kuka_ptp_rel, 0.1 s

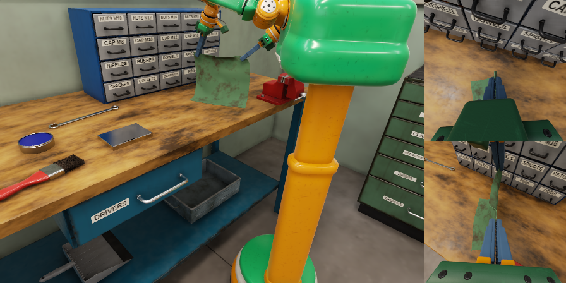R joints 71 -2 -81 102 -132 63 33, 320 208 1071, 25 69 -68, 94 -34 0, 2. L joints -33 110 25 102 83 -70 91, 391 400 1069, 27 27 -92, 89 -44 13, 2. Torso joints 898. Camera -830 361 1293, 88 -3 -48, -1 -100 4

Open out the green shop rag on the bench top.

R: PTP_REL {A1 -1.15, A2 1.22, A3 -0.41, A4 -1.92, A5 -0.28, A6 -2.51, A7 -1.63}
R: GRIP(0.0)
L: PTP_REL {A1 -3.99, A2 2.04, A3 0.69, A4 -1.72, A5 -0.04, A6 4.04, A7 1.78}
L: GRIP(0.0)
